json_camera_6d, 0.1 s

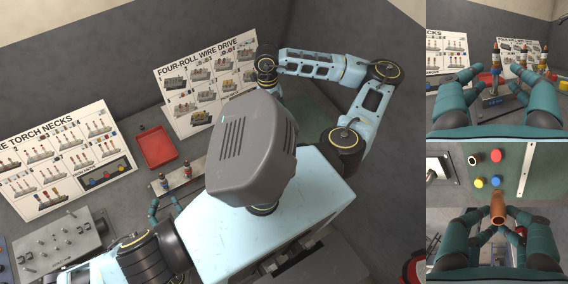R 183 -84 1032, 15 67 72, 87 -44 23, 20, tips 18 -16 130, 19 20 131, -19 7 130, -19 -3 131. L -152 192 1001, -11 -95 30, 99 -11 4, 42, tips 19 29 131, 19 -30 132, -19 -29 131, -19 29 131. Base. Camera 1079, -2 -50 -86
{"right": {"position": [0.183, -0.084, 1.032], "rotation": [-0.471, -0.593, 0.654, 0.869, -0.441, 0.226], "gripper": 0.020, "thumb": [0.018, -0.016, 0.130], "index": [0.019, 0.020, 0.131], "middle": [-0.019, 0.007, 0.130], "ring": [-0.019, -0.003, 0.131]}, "left": {"position": [-0.152, 0.192, 1.001], "rotation": [0.004, -0.302, -0.953, 0.994, -0.107, 0.038], "gripper": 0.042, "thumb": [0.019, 0.029, 0.131], "index": [0.019, -0.030, 0.132], "middle": [-0.019, -0.029, 0.131], "ring": [-0.019, 0.029, 0.131]}, "base": [0.000, 0.000, 0.000]}

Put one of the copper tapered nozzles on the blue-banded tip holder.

{"right": {"position": [0.124, -0.062, 1.002], "rotation": [-0.471, -0.591, 0.655, 0.870, -0.436, 0.232], "gripper": 0.005, "thumb": [0.018, -0.004, 0.126], "index": [0.019, 0.000, 0.123], "middle": [-0.019, -0.011, 0.121], "ring": [-0.019, 0.016, 0.119]}, "left": {"position": [-0.152, 0.192, 1.001], "rotation": [0.003, -0.302, -0.953, 0.994, -0.107, 0.037], "gripper": 0.042, "thumb": [0.019, 0.029, 0.131], "index": [0.019, -0.029, 0.131], "middle": [-0.019, -0.028, 0.131], "ring": [-0.019, 0.029, 0.131]}, "base": [0.000, 0.000, 0.000]}
